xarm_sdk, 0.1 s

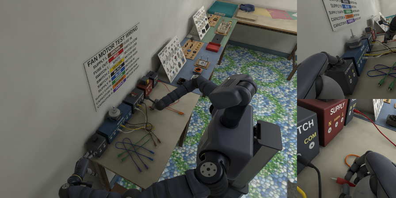R 539 -393 13, 42 0 -91, 0 -100 0, 1, tips 17 34 107, 19 55 108, 6 44 67, -10 41 60, -21 40 54. L 638 243 152, -16 -58 -80, -44 76 -47, 96, tips 15 12 123, 21 -106 124, 4 -106 125, -13 -107 122, -28 -104 102. Camera 188 613 1166, 25 -67 -70, -93 -37 1
right.set_servo_cartesian([538.6, -392.6, 13.1, -179.9, -25.1, -0.1])
right.set_gripper_position(5)
right.move_thumb(17.3, 33.9, 106.8)
right.move_index(18.6, 55.2, 108.5)
right.move_middle(6.3, 43.6, 67.1)
right.move_ring(-9.9, 41.2, 59.9)
right.move_little(-21.1, 40.4, 54.3)
left.set_servo_cartesian([637.7, 242.9, 152.5, -149.7, -22.2, -162.3])
left.set_gripper_position(850)
left.move_thumb(15.0, 12.0, 123.1)
left.move_index(21.1, -105.7, 124.2)
left.move_middle(4.0, -106.2, 125.3)
left.move_ring(-12.5, -106.9, 121.5)
left.move_little(-28.1, -104.4, 102.2)

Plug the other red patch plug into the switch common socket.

right.set_servo_cartesian([540.2, -394.0, 13.9, -178.7, -25.0, -1.2])
right.set_gripper_position(0)
right.move_thumb(18.3, 37.2, 105.5)
right.move_index(19.7, 50.4, 106.1)
right.move_middle(6.3, 43.7, 67.6)
right.move_ring(-10.1, 41.6, 59.3)
right.move_little(-20.9, 40.4, 53.8)
left.set_servo_cartesian([637.6, 242.9, 152.5, -149.7, -22.2, -162.4])
